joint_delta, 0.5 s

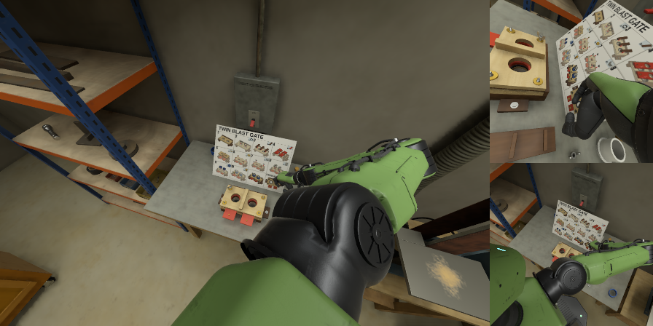R joints -55 68 91 -2 76, 237 -490 90, -4 8 -100, 99 -12 -5, 11, tips 17 29 106, 18 66 108, 6 44 74, -10 40 66. Torso joints 939. Base. Head -49 52. Camera 100 -57 828, 41 -47 -78, -75 -66 0

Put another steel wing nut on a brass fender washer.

R524429372615402499t500500499i500500499m500500500r500500500 B500500500
